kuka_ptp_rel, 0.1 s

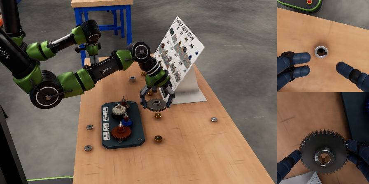R joints -20 19 87 -22 -72 -147, 620 -61 72, 0 0 -100, -98 21 0, 75, tips 0 -45 145, 12 46 146, -12 48 147. L joints 6 -13 122 -42 -106 -100, 359 321 56, 0 0 -100, -16 99 0, 38, tips 0 29 129, 12 -27 131, -12 -27 131. Torso joints 715. Base. Camera 469 -949 698, 7 84 -53, 99 -10 -2

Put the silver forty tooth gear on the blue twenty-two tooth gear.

R: PTP_REL {A1 -0.10, A2 -0.32, A3 1.37, A4 0.20, A5 -0.89, A6 -0.63}
R: GRIP(59.8)
L: GRIP(38.9)
